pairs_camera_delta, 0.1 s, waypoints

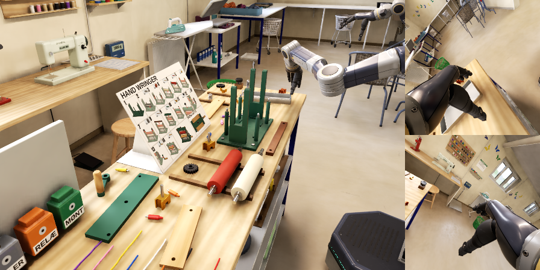R 786 -544 1648, -32 68 66, -70 -64 31, 96, tips 15 -12 123, 21 106 124, 4 106 125, -13 107 122, -28 104 102. L 454 -227 1524, 0 88 47, -48 41 -78, 96, tips 15 12 123, 21 -106 124, 4 -106 125, -13 -107 122, -28 -104 102. Base. Camera 600, 0 -88 -47

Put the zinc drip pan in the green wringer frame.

R: position x=+0 y=+0 z=+0 rotation rx=-0.3 ry=+0.3 rz=-0.6 thumb thumb_x=+0 thumb_y=+0 thumb_z=+0 | L: position x=+0 y=+0 z=+0 rotation rx=+0.0 ry=-0.5 rz=+0.1 | base forward=+78 left=-84 turn_left=+8.0
